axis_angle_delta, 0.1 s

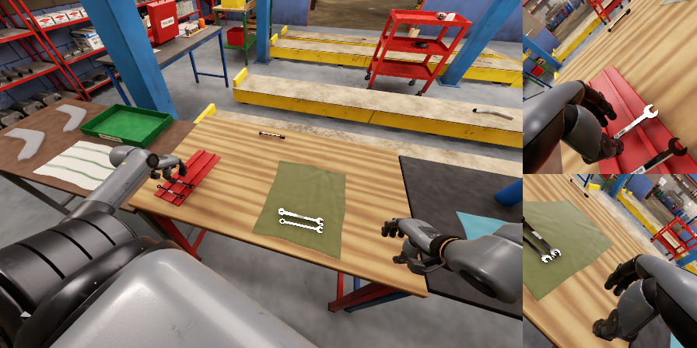R 455 -161 144, 0 0 -100, 91 42 0, 50, tips 17 13 124, 27 80 125, 6 80 124, -16 80 121. L 362 591 48, 0 0 -100, -100 -8 0, 30, tips 16 -24 124, 26 -70 124, 6 -70 125, -13 -40 66. Base. Camera 116 41 651, 55 34 -76, 52 -85 0

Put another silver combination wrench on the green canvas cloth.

right position: 0.0 0.0 0.0; gripper: 5.0; thumb: -0.1 0.0 0.0; index: 0.0 0.0 0.0; middle: 0.0 0.0 0.0; ring: 0.0 0.0 0.0
left position: 0.0 0.0 0.0; rotation: 0.88 0.14 0.45 0.1; gripper: 3.0; thumb: 0.0 0.0 0.0; index: 0.0 0.1 0.0; middle: 0.0 0.1 0.0; ring: 0.0 0.0 0.0
base: 0.0 0.0 0.0
